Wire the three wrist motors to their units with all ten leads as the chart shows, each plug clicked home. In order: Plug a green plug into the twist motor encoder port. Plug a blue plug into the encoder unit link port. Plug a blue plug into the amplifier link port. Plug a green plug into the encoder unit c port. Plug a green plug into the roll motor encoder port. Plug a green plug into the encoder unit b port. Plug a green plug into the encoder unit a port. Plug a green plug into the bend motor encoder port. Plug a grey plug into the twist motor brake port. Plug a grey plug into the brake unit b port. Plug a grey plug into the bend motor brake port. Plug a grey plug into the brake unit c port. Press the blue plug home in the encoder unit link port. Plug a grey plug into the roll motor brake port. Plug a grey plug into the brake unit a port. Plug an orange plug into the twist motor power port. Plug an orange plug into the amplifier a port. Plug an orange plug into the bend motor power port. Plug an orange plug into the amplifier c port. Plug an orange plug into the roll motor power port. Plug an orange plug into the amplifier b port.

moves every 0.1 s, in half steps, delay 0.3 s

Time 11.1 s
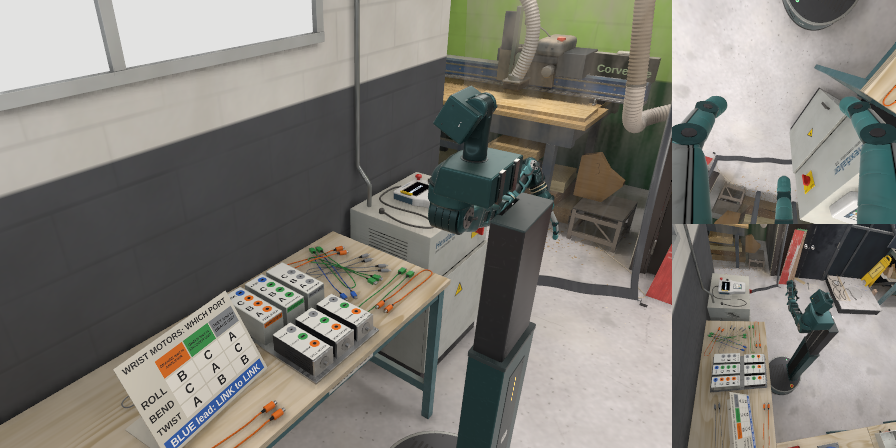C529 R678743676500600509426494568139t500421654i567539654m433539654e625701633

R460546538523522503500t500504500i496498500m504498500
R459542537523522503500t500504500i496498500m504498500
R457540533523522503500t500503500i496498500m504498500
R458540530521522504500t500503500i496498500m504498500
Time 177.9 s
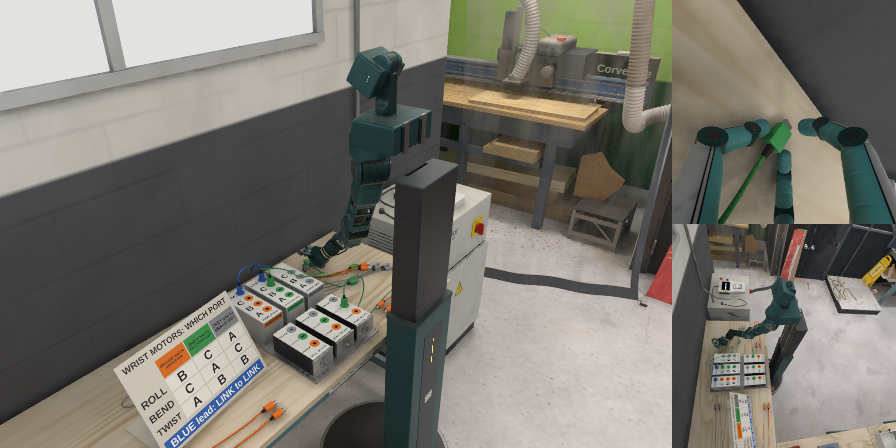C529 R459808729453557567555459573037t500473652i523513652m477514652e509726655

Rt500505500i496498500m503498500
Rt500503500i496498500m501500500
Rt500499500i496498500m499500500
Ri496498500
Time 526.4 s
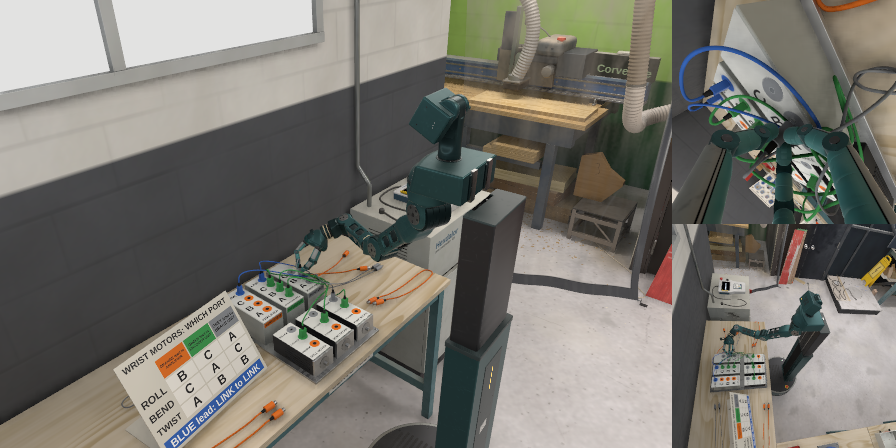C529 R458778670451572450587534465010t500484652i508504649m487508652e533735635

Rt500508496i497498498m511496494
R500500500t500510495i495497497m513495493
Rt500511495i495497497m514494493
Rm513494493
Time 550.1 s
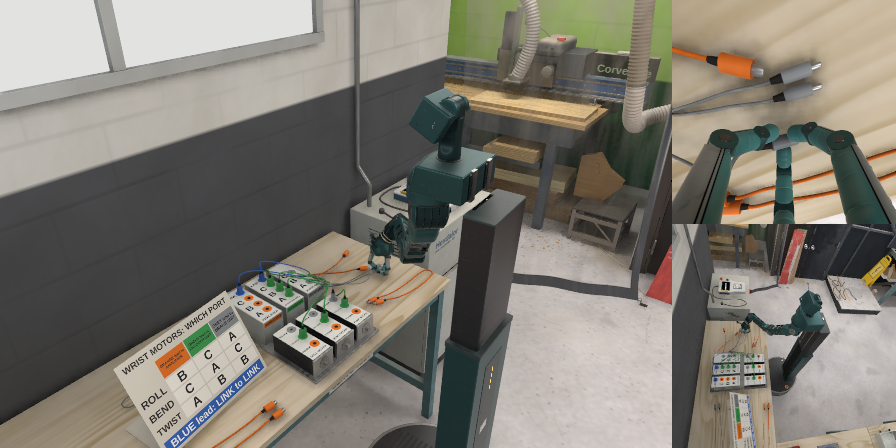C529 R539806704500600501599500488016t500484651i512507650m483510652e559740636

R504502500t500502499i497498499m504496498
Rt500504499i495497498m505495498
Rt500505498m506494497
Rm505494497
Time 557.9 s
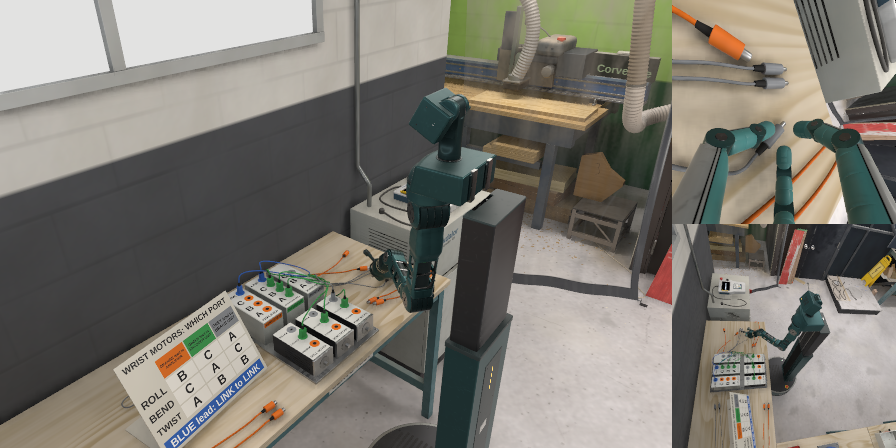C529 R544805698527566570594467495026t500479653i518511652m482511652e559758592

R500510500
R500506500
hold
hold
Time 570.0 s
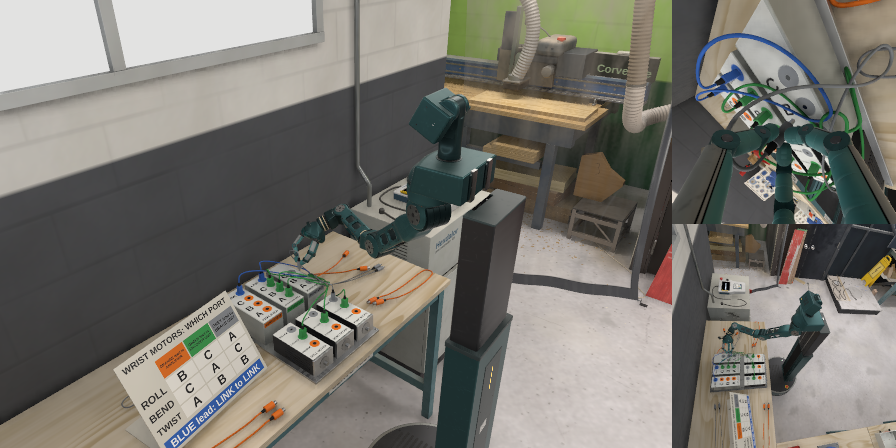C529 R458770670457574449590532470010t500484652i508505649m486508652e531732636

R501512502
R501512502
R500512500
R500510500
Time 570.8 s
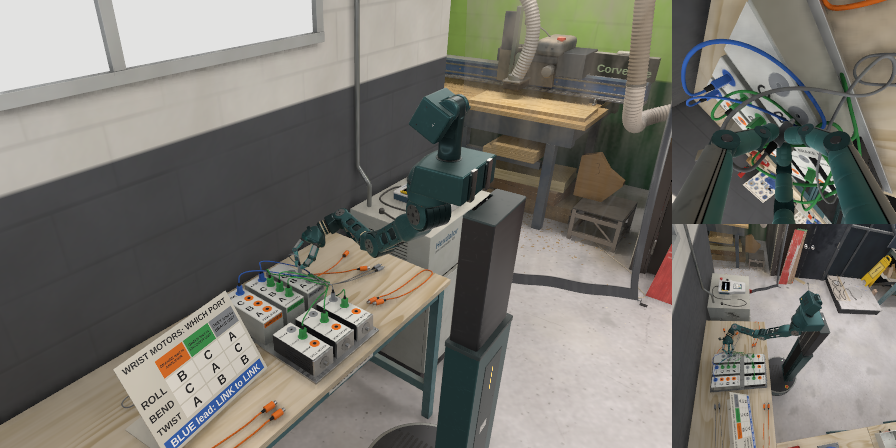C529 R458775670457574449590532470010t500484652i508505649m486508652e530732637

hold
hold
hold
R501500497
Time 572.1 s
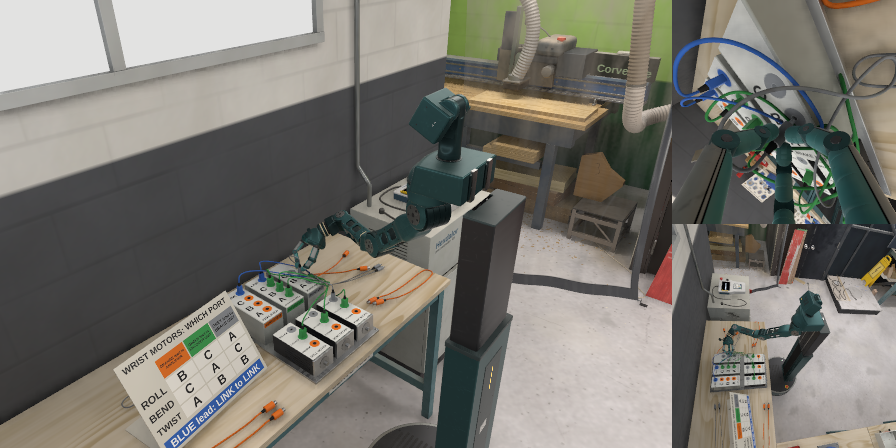C529 R458777670457574448590532471011t500484652i509505650m487508651e530732637

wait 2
R501500502
R501502502
R501504502
R500504500
hold
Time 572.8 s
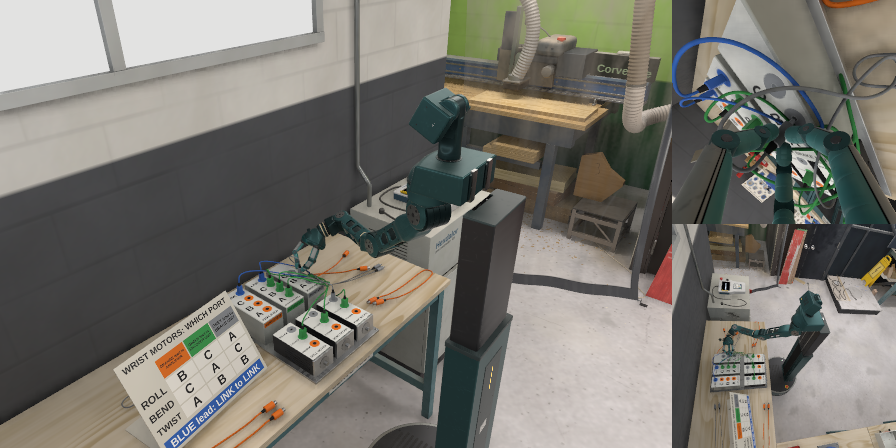C529 R458777669457574448590532471011t500484652i509505650m487508651e530732637

hold
R499504498t500505498i499500499
R500506500t500506498i498499499m507496497
Rt500507497i497498498m508495496
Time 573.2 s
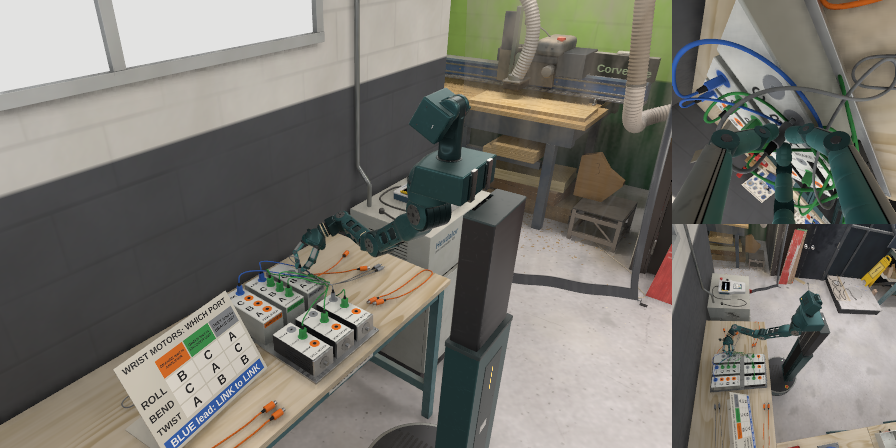C529 R458778670457574448590532471011t500484652i509505650m487508651e530732637

R500506500t500508496i496498498m510495495
R499508498t500509496i496498498m511494494
R499510498t500509496i496498498m512493494
R498500501
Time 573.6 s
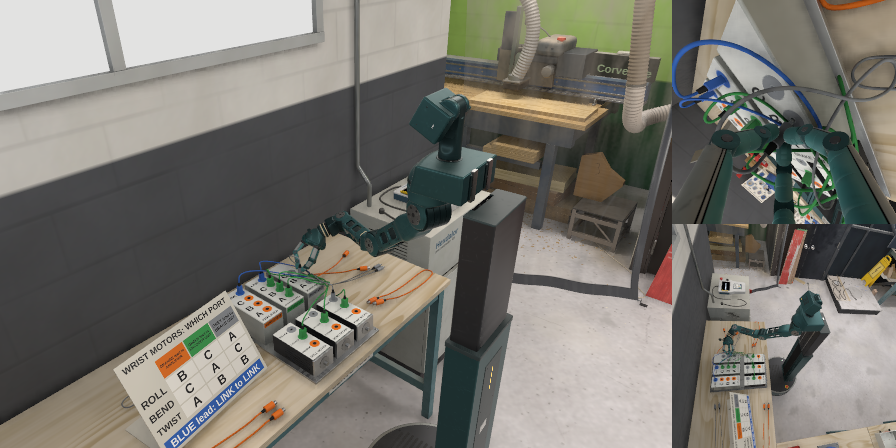C529 R458778670457574448590532471009t500485652i507504648m487508651e530731637

R499500498
hold
hold
Ri499500500
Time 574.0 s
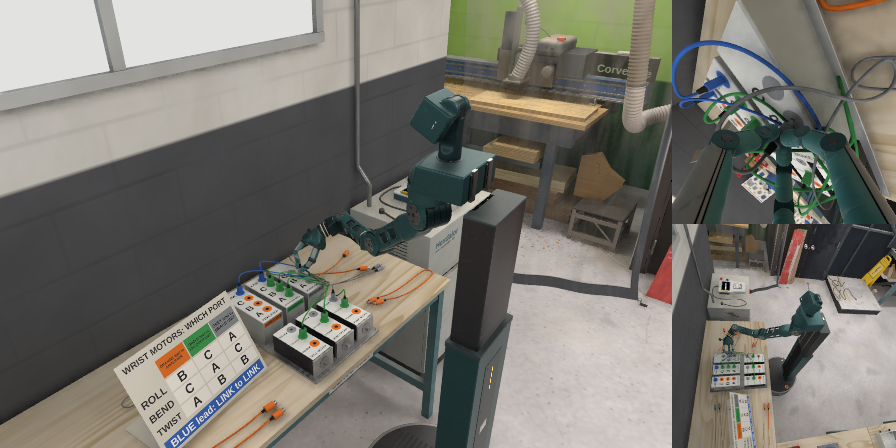C529 R458778670457574448590532471007t500485652i504502647m487508651e530731638

hold
hold
R502502499
hold
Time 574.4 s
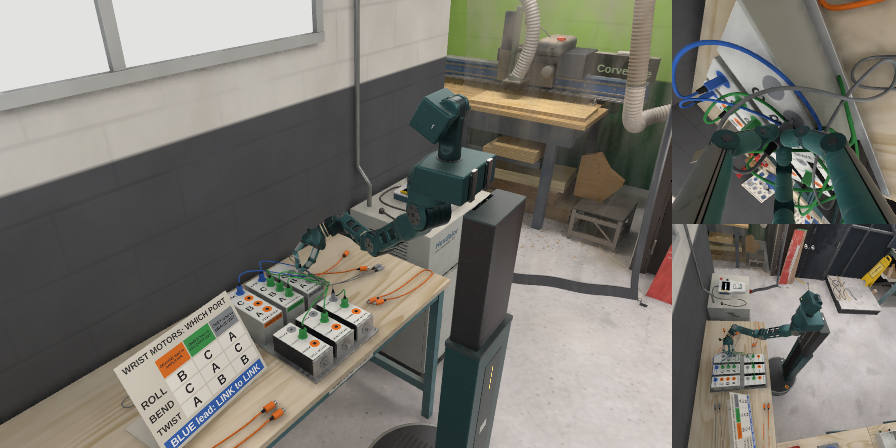C529 R458778670457574448590532471007t500485652i504502647m487508651e530731637

hold
hold
hold
R500502500
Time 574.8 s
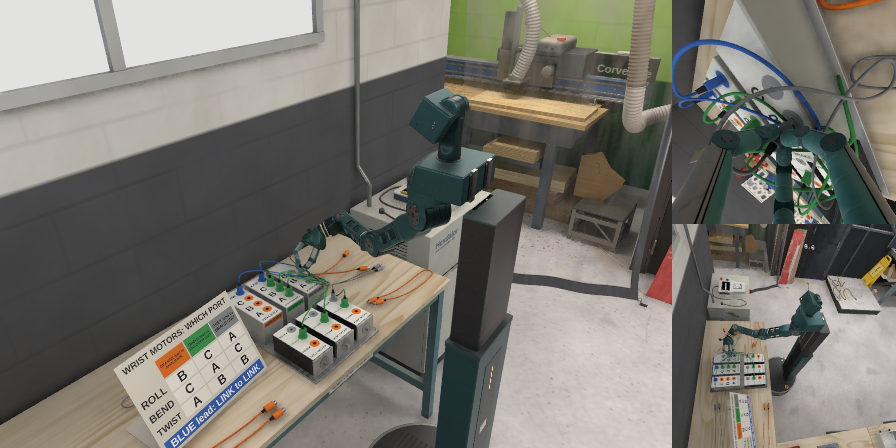C529 R458778670457574448590532471007t500485652i504502647m487507651e531732637

R500504500
R500506500
Rt500510495i501500500m512493493
hold
R499506498
hold
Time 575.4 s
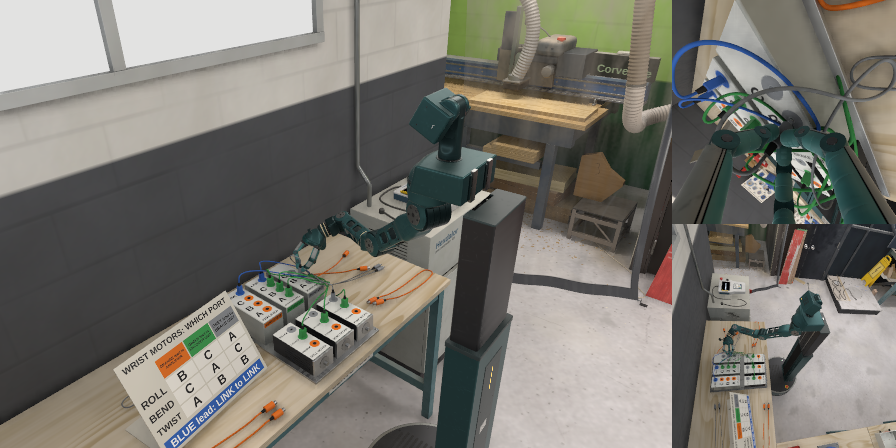C529 R458778670457574448590532471006t500485652i504502647m487507651e531731637

R501504497
Ri498499499
R500506500
hold
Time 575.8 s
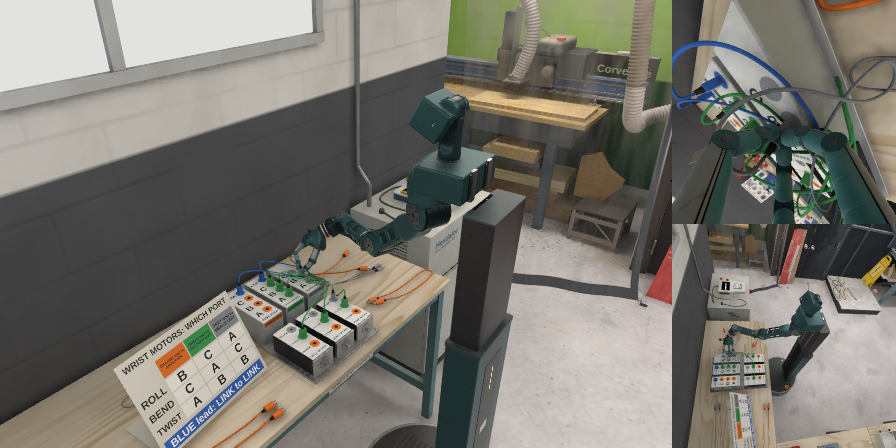C529 R458779670457574448590532471007t500485652i505503647m487507651e531731637

R500506500
R500506500
R500506500
R500508500
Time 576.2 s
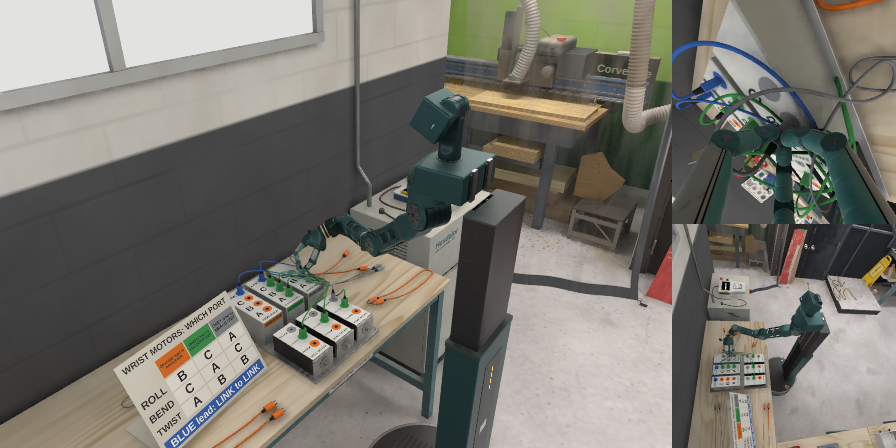C529 R459779670457574448590532471007t500485652i504502647m487507651e531731638

hold
R498500501500500500500i499500500m512492493
hold
R499502498
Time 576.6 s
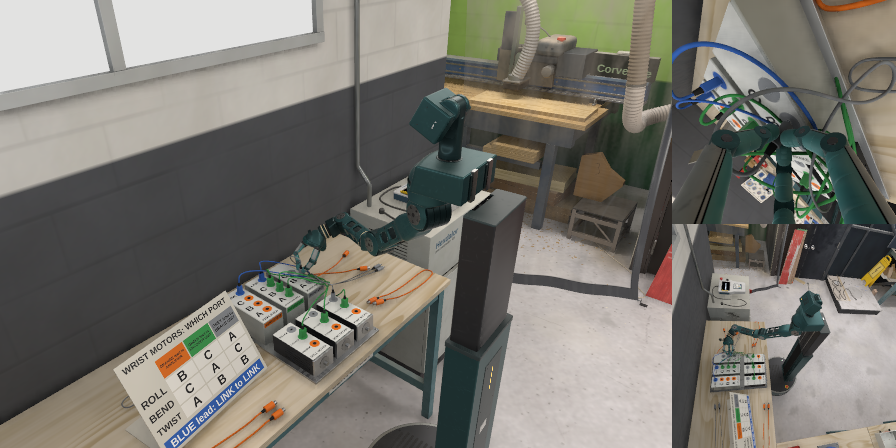C529 R459779670457574448590532471006t500485652i504502647m487507651e530731638

hold
hold
hold
hold
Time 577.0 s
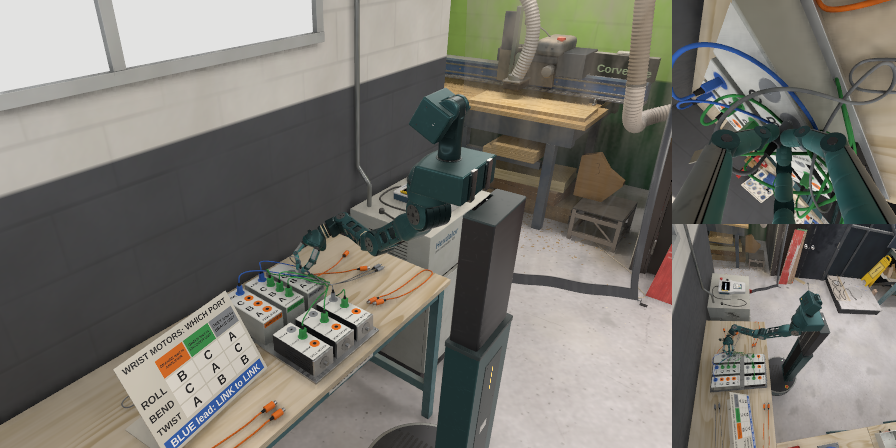C529 R458779670457574448590532471007t500485652i504502647m487507651e531731638

R499502498499500498500
hold
R499504498
hold
R501506497
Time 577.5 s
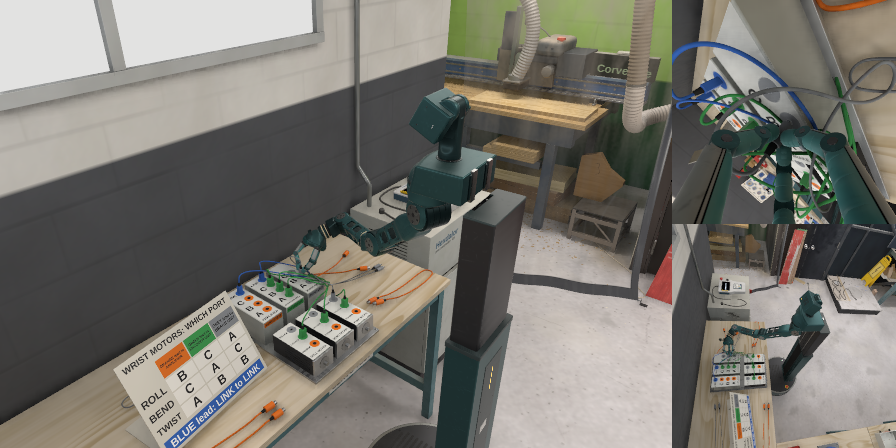C529 R459779670457574448590532471007t500485652i504502647m487507651e531731638

R499506498
R499508498i500499500m512492493
Rm512492493
R499508498m512492493
Rm512492493
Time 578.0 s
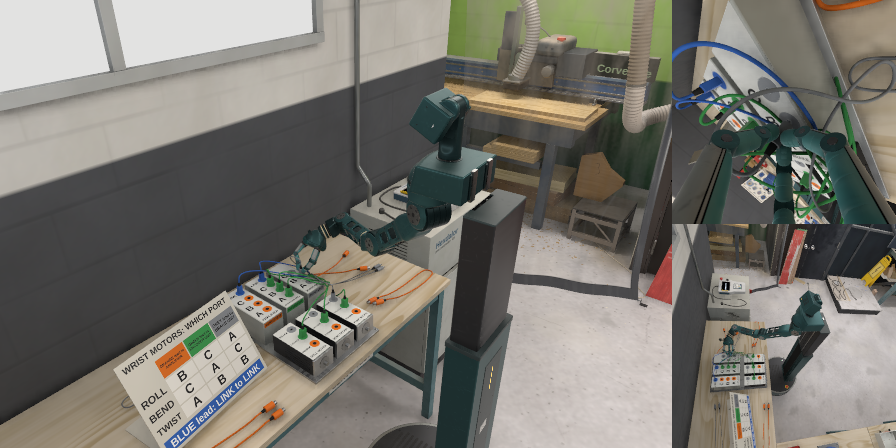C529 R459779670457574448590532471007t500485652i504502647m487507651e530731638

R498500501500500500500m512492493
R499500498m512491493
R499502498m512491493
Rm512491493
Rm512491493
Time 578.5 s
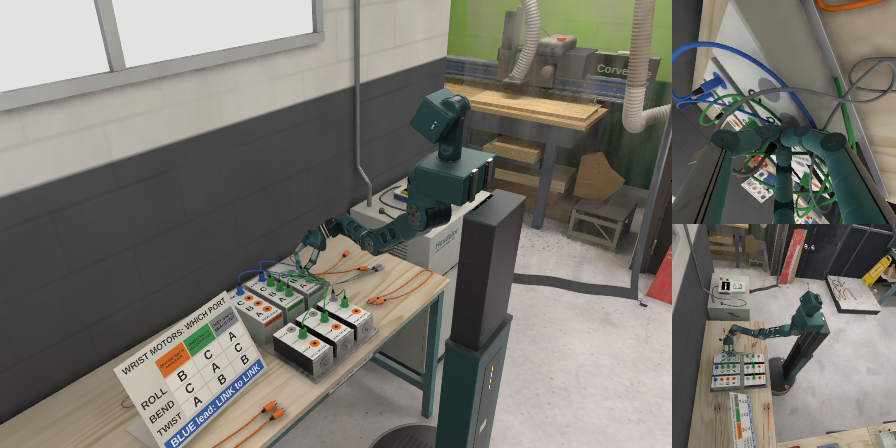C529 R459779670457574448590532471007t500485652i504503647m487507651e530731638

Rm512491493
Rm512491492
Rt500515492i493496495m519487487
R499504498t500516492i492495495m520487486
R498506496m520487486
R497506497i493495495m519487486
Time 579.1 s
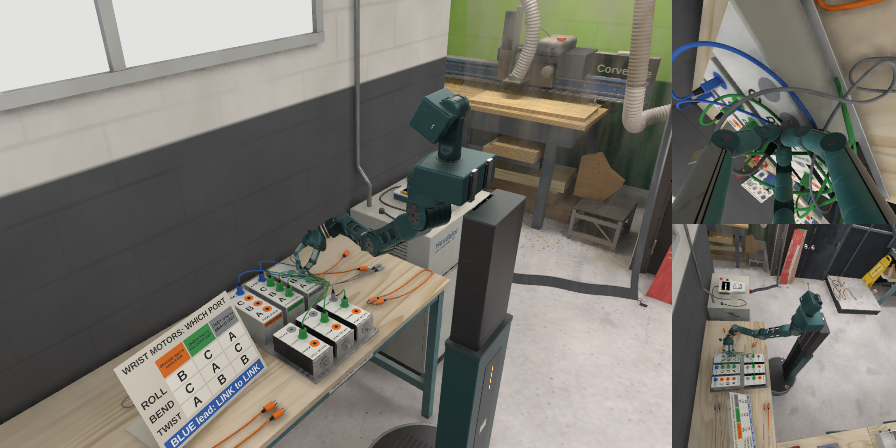C529 R459779670457574448590532471006t500485651i504502647m487507651e531731638

R497508497m519487486
R497510497m519487486
R497510497m519487487
R497512497i494496496m519487487
R497512497501500497500t500517491i494496496m519487487
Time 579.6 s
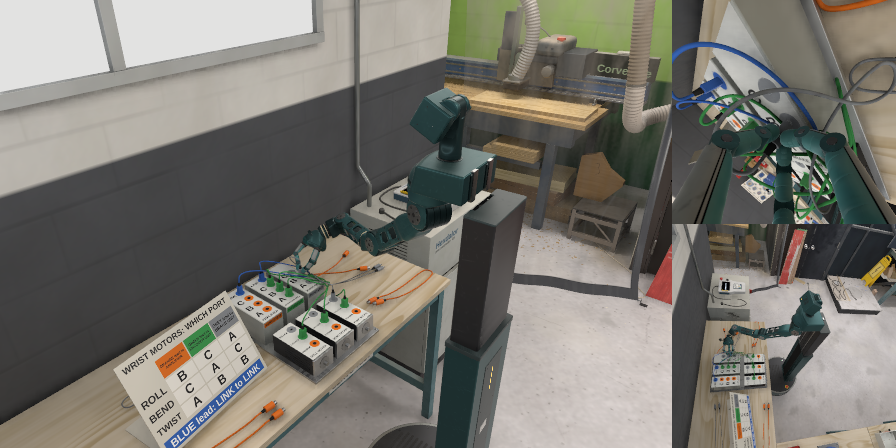C529 R458780670457574448590532471006t500485652i504502647m488507651e530731638

Rm519487487
R497510497i494497496m518487487
R497510497t500512493m517490489
R496512495
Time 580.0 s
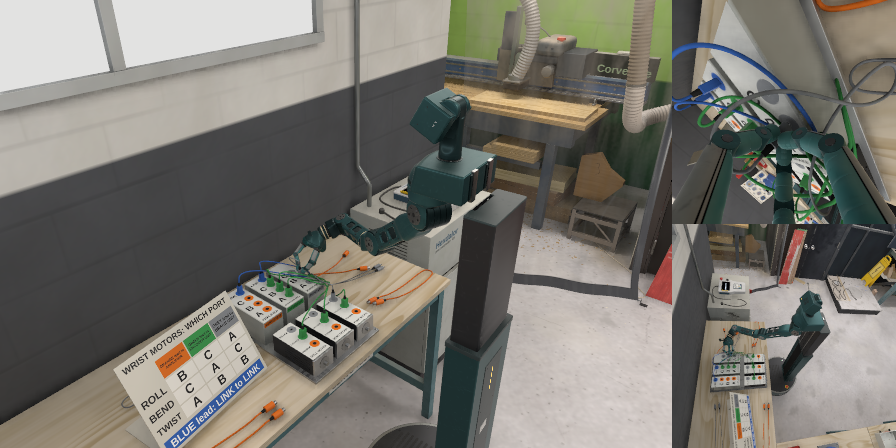C529 R458781670457574448590532471001t500488650i501500645m489506650e530731638

R496512495
R496512495
R496514495
hold
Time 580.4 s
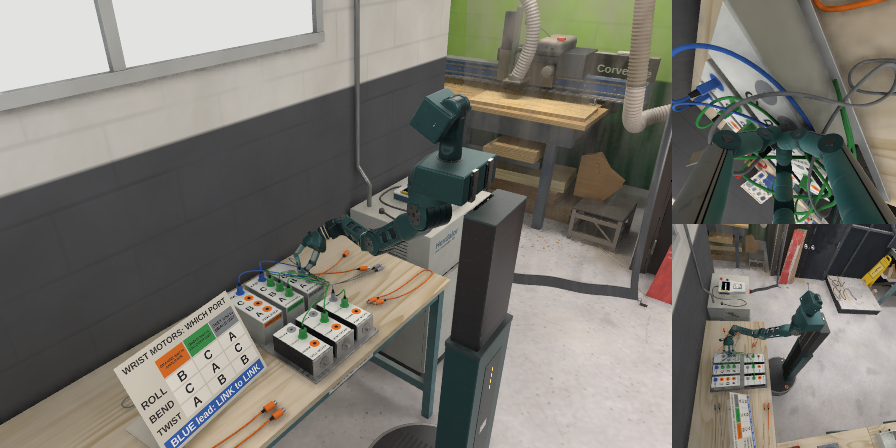C529 R458781670457574448590532470000t500488650i501500645m489506650e530731638

hold
R496508495
Rt500509496i498499499m514492492
Rt500507497i501500501m511494494
R497506497t500506498i502501502m509495495
R497504497t500505498i503502502m508495496
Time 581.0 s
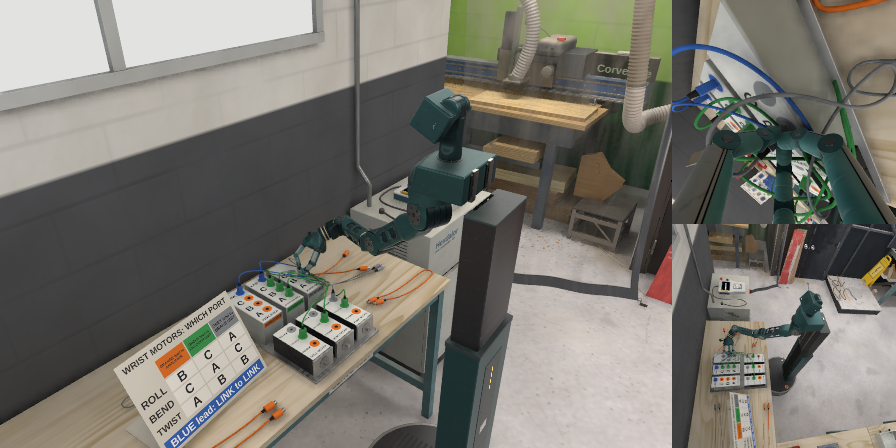C529 R458782670457574449590532470000t500488650i501500645m489506650e530731638

R496502495t500504498i504502502m507496496
R496502495t500503499m506496497
Rt500504499i503502502m507496497
R496500495m506496497
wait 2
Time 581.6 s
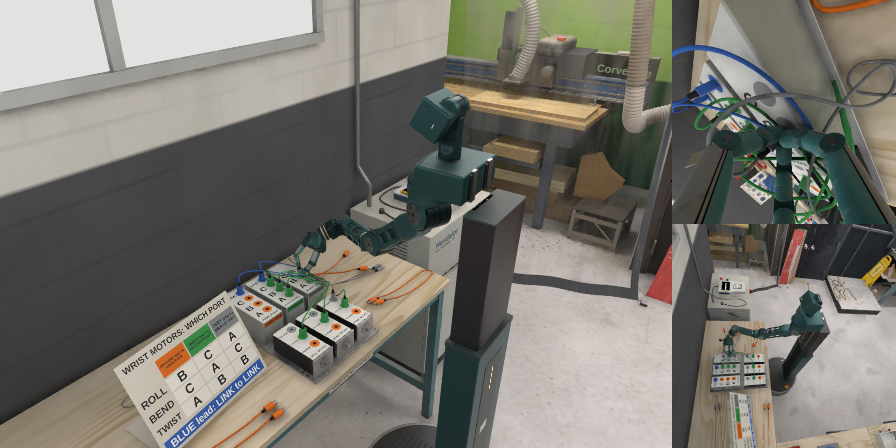C529 R458781670457574449590532470003t500488650i504502646m489506651e530731638

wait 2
R497502497i501501501
Rm506497497
hold
R497502499
hold
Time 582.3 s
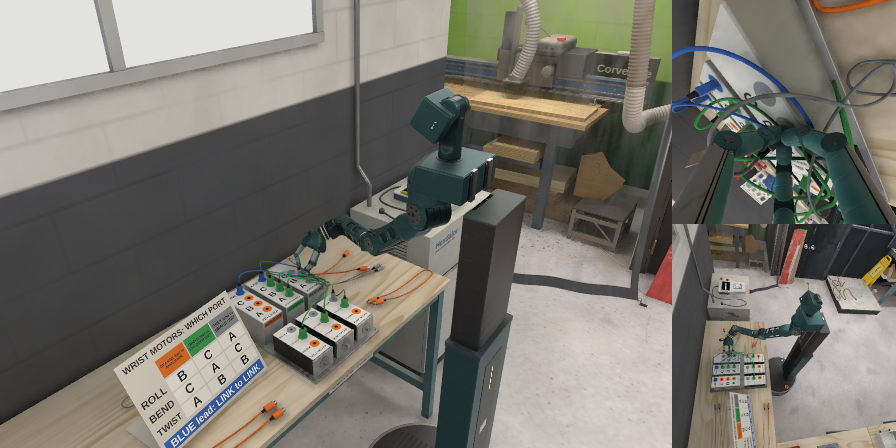C529 R458781670457574449590532471004t500488651i505503648m489506651e530731638

R499500498
hold
R500500500
hold
hold
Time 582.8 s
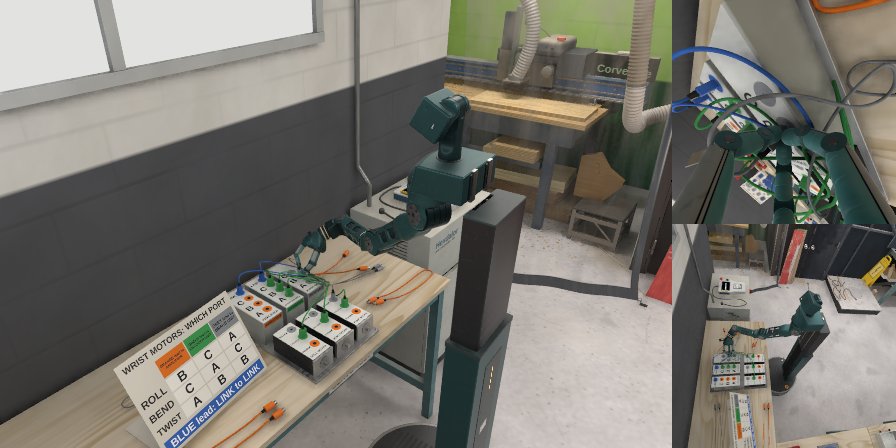C529 R459781670457574449590532471004t500488651i506503648m489506651e530731638

Rt500501500i502501502m504498499
Ri504502502m502499499
hold
Ri501501501m503498499
hold
Rt500502499m504498498
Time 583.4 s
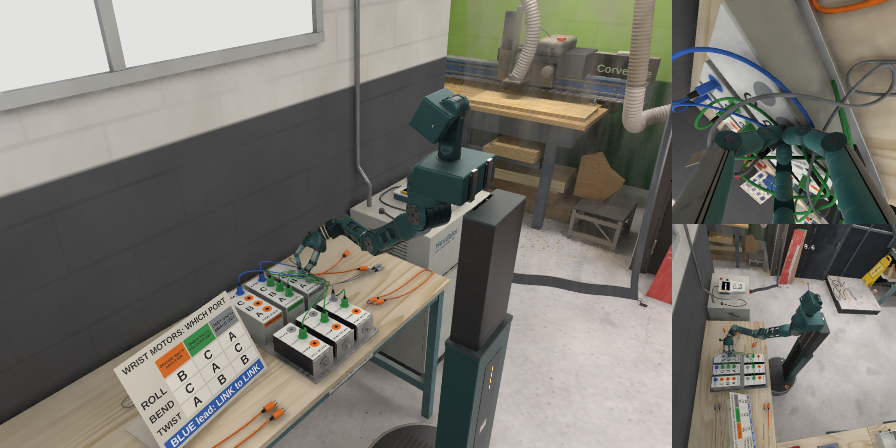C529 R459781670457574448590531471005t500488651i507504649m489506651e530731638

Ri499499499
R497500499t500501500i501501500m502499499
R499496498t500497501i504503501m499501500
R499494498502504499500t500492502i510506503m494504501
R497494497505508496500t500491501m493504501
R495492493507510495500t500492501m493504501
R494490492507510495500t500497500
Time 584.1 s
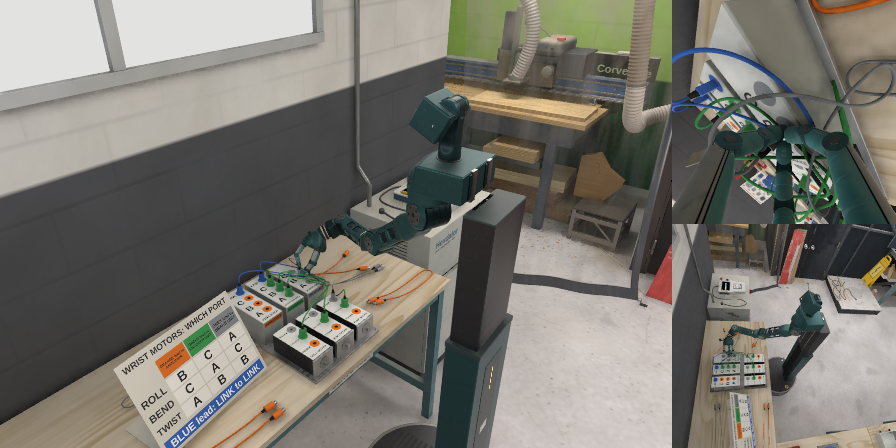C529 R459781670457574449590531471007t500488651i509505650m489506652e530731638

R494494492507512495500m499500500
R493496494507512497500t500501500
R496498495507508497500
R496498495506506498500
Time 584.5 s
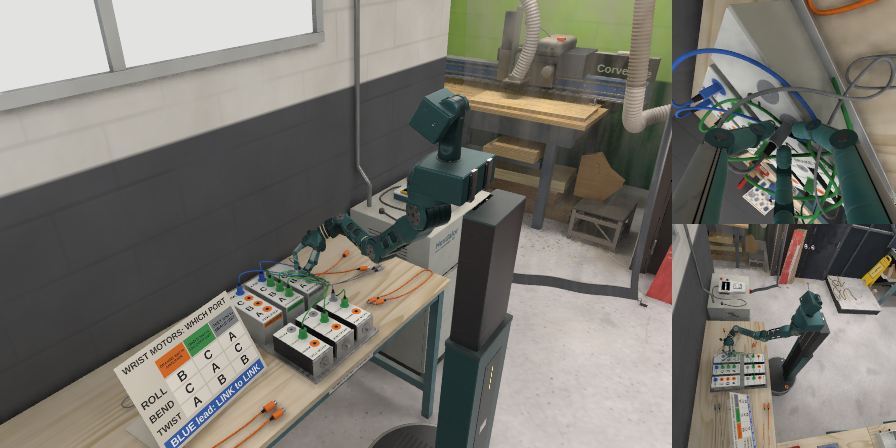C529 R458779669457578454589530466025t500478653i517510652m482511652e532736633

hold
hold
hold
Rt500503500i497499500m502499500
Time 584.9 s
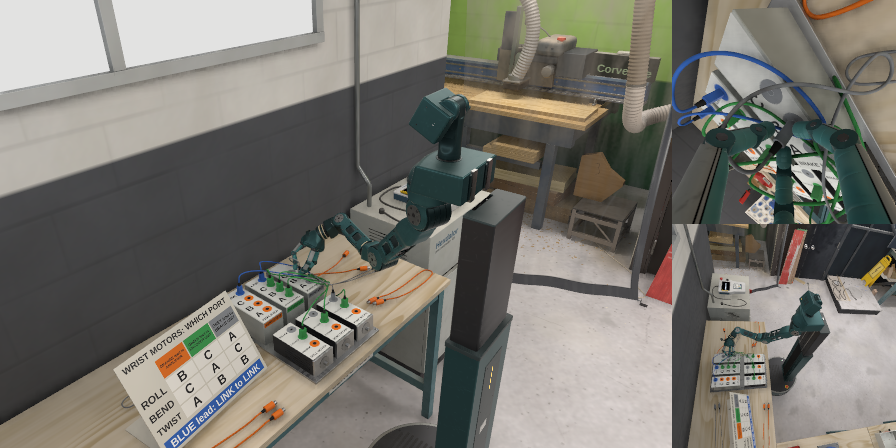C529 R457779669455581461587530462025t500479653i518510653m482511652e533740628

Rt500505500i496497500m504498500
Rt500505500i495497500m504498500
Rt500505500i495497500m504497500
Rt500505500i499500500m501500500
Rt500504498i494497497m505497497
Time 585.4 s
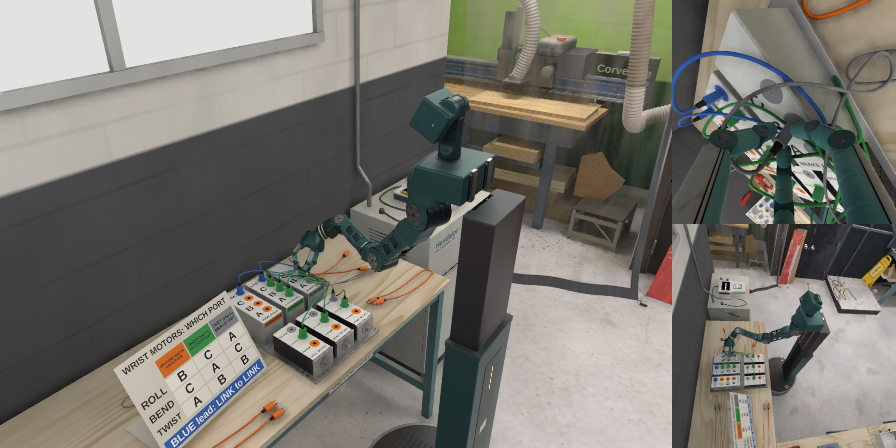C529 R457779668455581462587530461019t500483653i515509653m484509653e533740627

Rt500511494i485491491m515491491
Rt500517490i476486484m524486485
Rt500519489i474485481m525486483
hold
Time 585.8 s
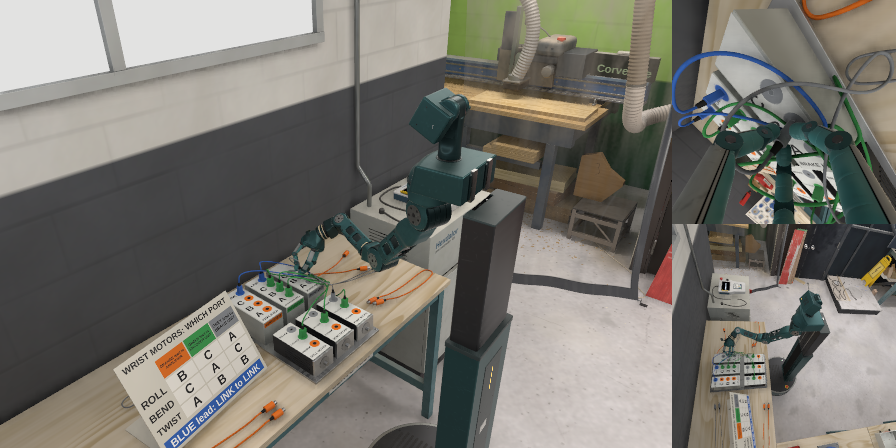C529 R457779669455581462587530461015t500486653i514508653m485509653e533740628

Ri475486482
Ri476486483
hold
hold
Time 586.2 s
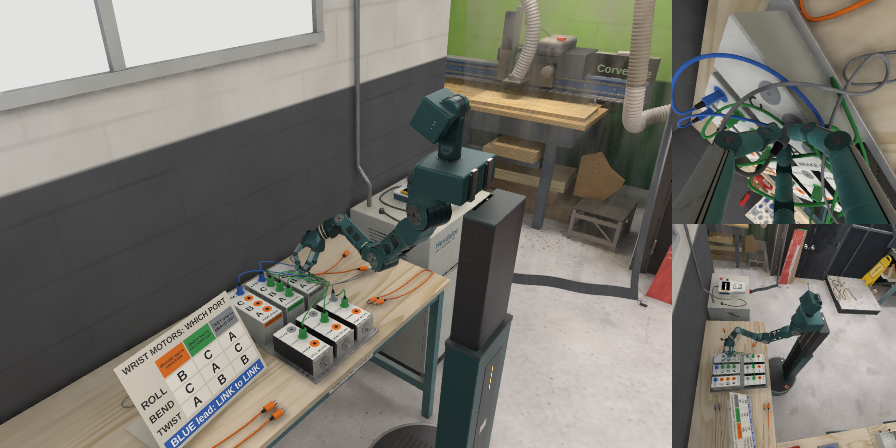C529 R457779669456581462587530461012t500487652i512507652m486508652e533740628

R496500495498500501500
R498502494
R498504494
hold
R498506494
R498508494
hold
R496510495
hold
R496512495
Ri477487484
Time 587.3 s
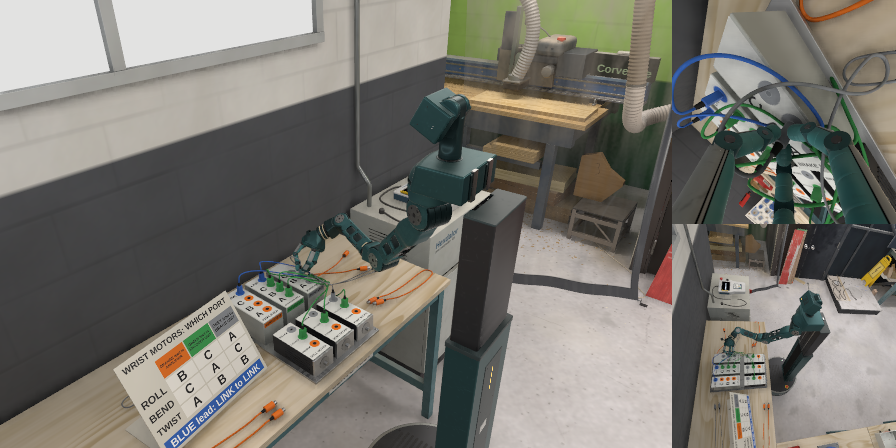C529 R457779669455581462587530461011t500487652i512507652m486508652e533740628

R496514495
hold
R496516495
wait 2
R495516493502500495500
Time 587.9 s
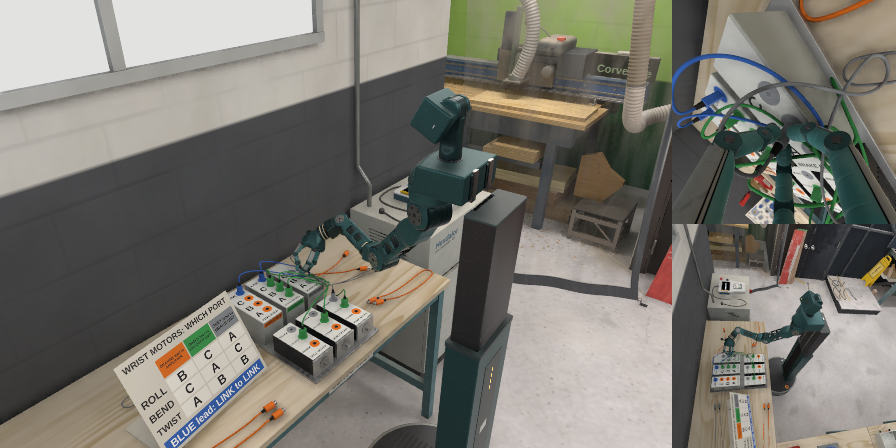C529 R457779669455581462587530461011t500487652i511507651m486508652e533740628

R495516493505500491500
R495514493505500491500
R495514493505500491500i477488485
R495514493505498491500
R495514493505498491500i477488485
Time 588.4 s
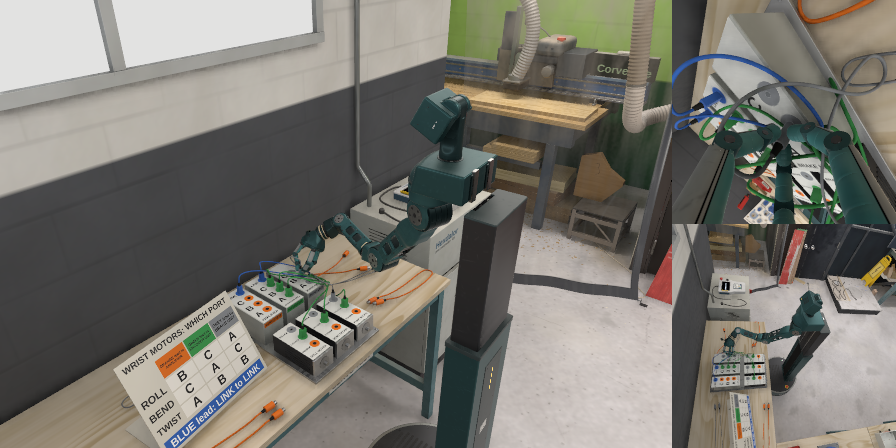C529 R457779669457583464588529461011t500487652i511506651m486508651e532740627

R497510493504500494500i477488485
R498510494i478489485
Ri478489485
Ri478489485
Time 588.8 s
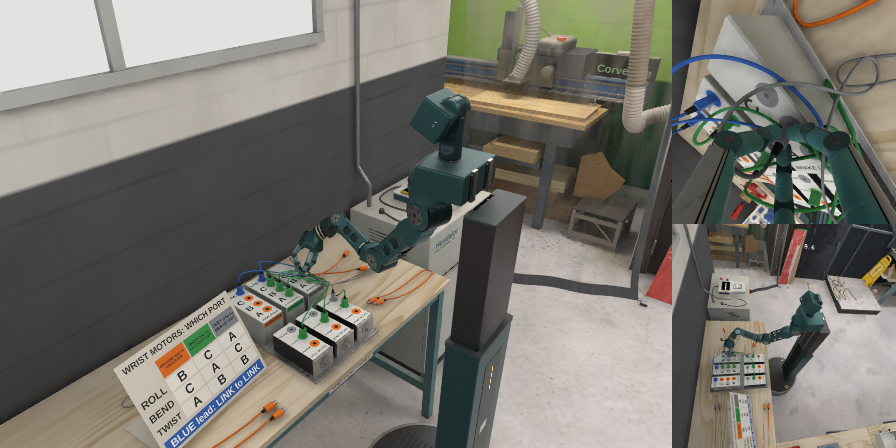C529 R457780669462586467589526463011t500487652i511506651m486508651e531740626

Ri478489485
Ri478489485
Ri478489485
Ri478489485
Ri478489485m524486484
R498506496i478489485
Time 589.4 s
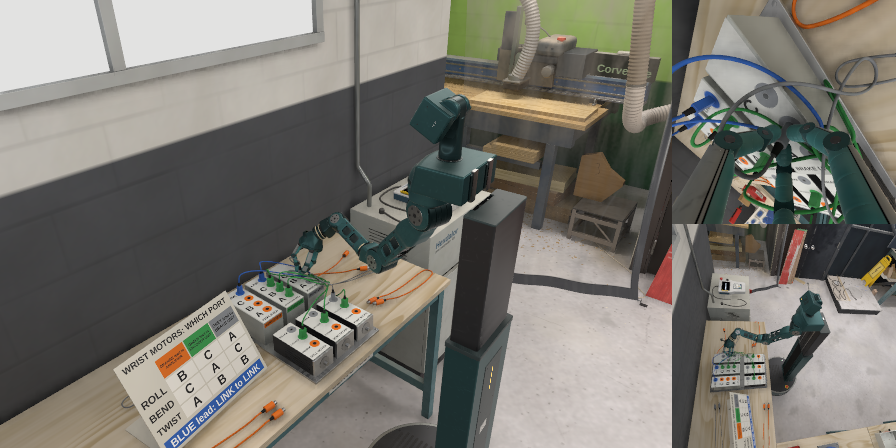C529 R457780669462587469589525463011t500487652i511506652m486508651e531741626

Ri478489485
R499504498i478489485
R499502498i478489485
R499500498t499518489i478489485
Ri478489485
R499498498t499518489i478489485
Rt499516491i480491487m522487486
Rt499513493i485494491m517489490
Rt499515492i482492489m519488488
